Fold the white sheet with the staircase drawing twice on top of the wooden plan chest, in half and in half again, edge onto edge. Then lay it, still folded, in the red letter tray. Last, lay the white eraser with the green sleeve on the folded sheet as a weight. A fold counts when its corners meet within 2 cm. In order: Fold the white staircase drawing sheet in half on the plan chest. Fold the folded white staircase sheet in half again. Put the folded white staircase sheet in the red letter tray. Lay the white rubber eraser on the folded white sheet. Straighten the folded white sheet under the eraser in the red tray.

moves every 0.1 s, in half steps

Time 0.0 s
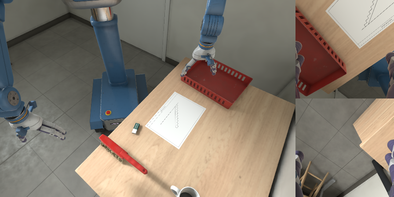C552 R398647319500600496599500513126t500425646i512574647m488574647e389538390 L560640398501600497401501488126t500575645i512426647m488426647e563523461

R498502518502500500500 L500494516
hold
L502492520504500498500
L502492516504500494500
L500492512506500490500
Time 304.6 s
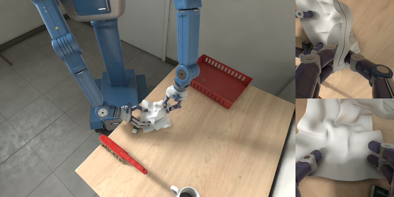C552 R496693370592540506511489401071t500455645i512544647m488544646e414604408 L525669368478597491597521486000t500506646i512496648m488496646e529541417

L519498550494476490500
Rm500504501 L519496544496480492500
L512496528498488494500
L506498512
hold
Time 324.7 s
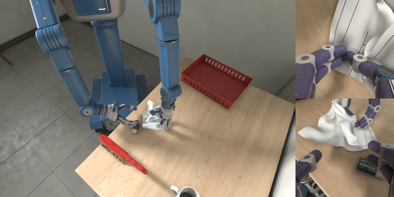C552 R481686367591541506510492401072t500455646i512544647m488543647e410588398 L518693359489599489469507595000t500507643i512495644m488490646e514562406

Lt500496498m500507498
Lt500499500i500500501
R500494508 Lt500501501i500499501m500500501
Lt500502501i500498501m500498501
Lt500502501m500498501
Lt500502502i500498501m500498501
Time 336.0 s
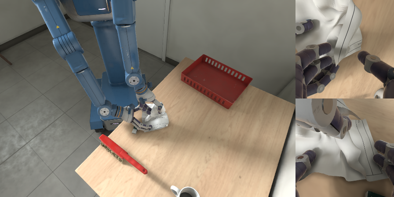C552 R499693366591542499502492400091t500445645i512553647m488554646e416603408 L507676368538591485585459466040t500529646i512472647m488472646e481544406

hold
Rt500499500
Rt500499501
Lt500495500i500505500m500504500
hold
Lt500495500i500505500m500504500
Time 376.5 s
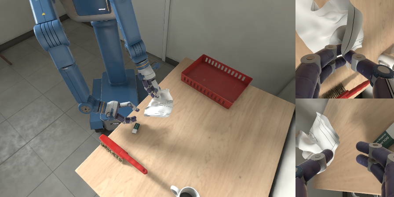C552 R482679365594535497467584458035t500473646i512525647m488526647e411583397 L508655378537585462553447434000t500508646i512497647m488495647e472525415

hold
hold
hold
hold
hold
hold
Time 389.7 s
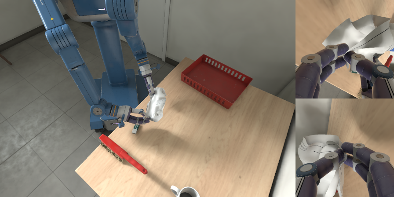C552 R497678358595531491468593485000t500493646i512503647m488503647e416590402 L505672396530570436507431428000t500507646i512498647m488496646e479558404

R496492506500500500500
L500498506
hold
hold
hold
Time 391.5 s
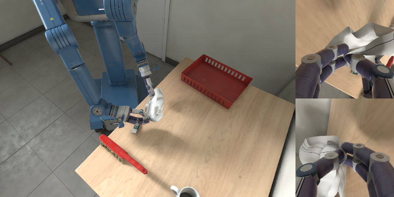C552 R497678357595531491468593485000t500493646i512503647m488503648e416590402 L505674396532570436507431428000t500507646i512498647m488496646e478559404

L496510496t500484492
Li500512494
Lt500485492m500510495
hold
hold
hold
Lt500485493
Lm500510496
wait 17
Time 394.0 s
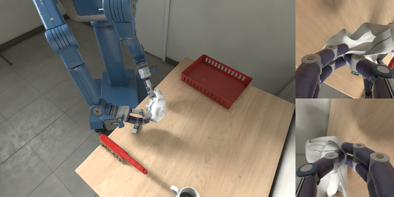C552 R497678357595531491468593485000t500493646i512503647m488503648e416590402 L505675395532570437507432428000t500507646i512498647m488495646e477560404

R498498510498498502500 L500508504
R496506510494498504500 L500516504
R496510510494498506500 L500520504
R496508510494498506500 L498520504502500502500
R496508512494496506500 L498520506
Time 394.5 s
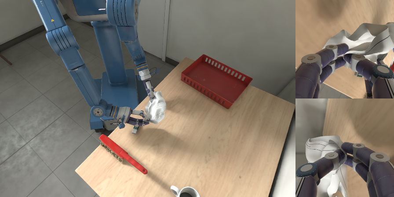C552 R497681357593535491464591480000t500493646i512503647m488503648e416593403 L505679395532571437508432427000t500507646i512498647m488495646e479564403

R496506512494496506500 L500516506
R496500510496498504500 L500510504
hold
hold
hold
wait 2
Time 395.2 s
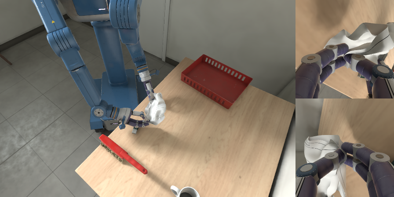C552 R497684357592538491461589477000t500493646i512503647m488503648e415594403 L505682395531571437508432427000t500507646i512498647m488495646e481566403

R498488514
hold
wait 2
Lt500488494i500509495m500508496
Lt500498497i500498498m500499499
Lt500510499i500487499m500488500
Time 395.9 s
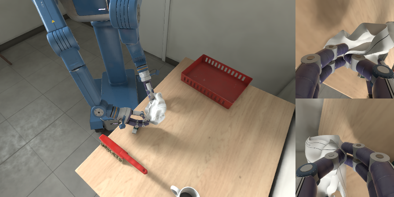C552 R497683357592538491461589477000t500493646i512503647m488503648e415594403 L505682395531571437508432427000t500507646i512497647m488495646e481566403

Lt500514500i500483500m500485501
Lt500514501i500484501m500486501
Lt500507500i500491500m500493500
Lt500502500i500497500
hold
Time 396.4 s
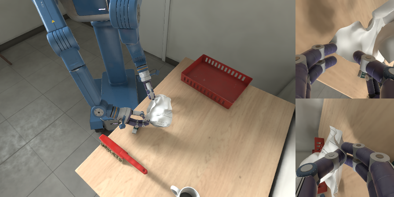C552 R497683357592538491461589477000t500494646i512503647m488503648e415594403 L505682395531571437508432427024t500522645i512480647m488480647e481566403

hold
hold
hold
hold
hold
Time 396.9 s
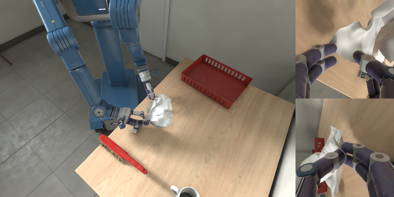C552 R497683357592538491461589477000t500494646i512503647m488503648e415594403 L505682395531571437508432427024t500521646i512480647m488480646e481566403

hold
hold
hold
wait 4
L508474520510494500500t500506500i500494500m500494500
L519448534520486500500t500518500i500482500m500482500
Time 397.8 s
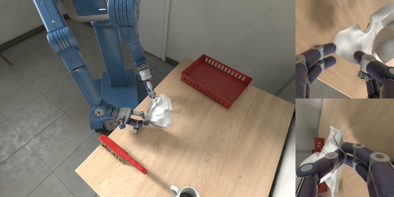C552 R497684357592538491461589477000t500494646i512503647m488503648e415594403 L506678397533574442510436424031t500525646i512477647m488477647e480563403

L524438528524478502500t500518500i500481500m500481500
L526444512524472506500
L530444502524470506500m500494500
L530446500524470508500
L530452498524468508500t500501500
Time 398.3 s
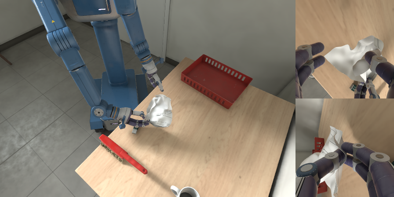C552 R497683357592538491462589477000t500494646i512503647m488503648e415594403 L513665400540585466530452418062t500540646i512460647m488461647e479536408

L526460498520468506500
L522470498516466506500
L522478498514464506500
L524482496512464506500
L526484496512464506500
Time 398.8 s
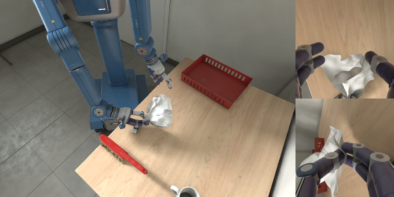C552 R497683357592538491461589477000t500494646i512503647m488503648e415594403 L521657397540591494561468427063t500541646i512460647m488460647e491523414

L528484496512464506500
L528484496512464504500
L528484496512464504500
L528486494512464506500
L528490494512466510500
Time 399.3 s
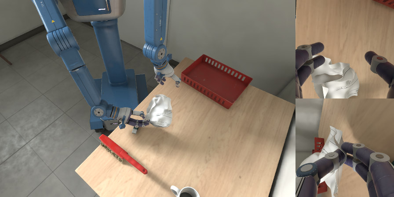C552 R497683357592538491461589477000t500494646i512503647m488503648e415594403 L527653394533593516583480449063t500541646i512460647m488460647e505521417

L528492496512468512500
L528494496510468516500
L528496496508468518500
L530498496508470520500
L530498496508470520500
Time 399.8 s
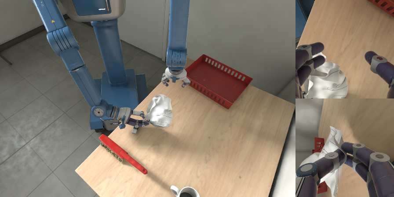C552 R497683357592538491461589477000t500494646i512503647m488503648e415594403 L534653392509595531597499474063t500541646i512460647m488460647e523526420

L528500496508470520500
L526504496508470520500
L524506498506470520500
L520508500502472522500
L518510502494476524500
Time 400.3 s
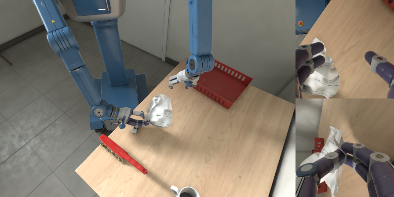C552 R497684357592538491461589477000t500494646i512503647m488503648e415594403 L539654390480592534598521501063t500541646i512460647m488460647e535535423

L516512504486478524500
L514514508482480524500
L510514508482480524500
L510516508480480524500
L508518508480480526500
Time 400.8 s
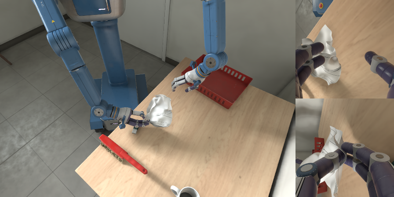C552 R497683357592538491461589477000t500494646i512503647m488503648e415594403 L541659389454588513589544513063t500541646i512460647m488460647e548542432

L508518508480480526500
L508518508480480526500
L506520508480478526500
L506518508482480524500
L504508508488488514500
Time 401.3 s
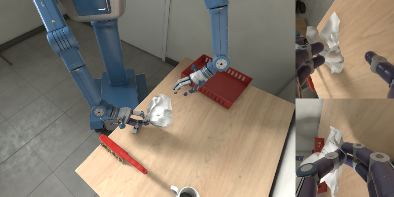C552 R497683357592538491461589477000t500494646i512503647m488503648e415594403 L542665389435575489573566517063t500541646i512460647m488460647e556552438

L502500506
hold
hold
L498494510508486502500t500494500i500506500m500506500
L496494512514472506500t500488500i500512500m500512500
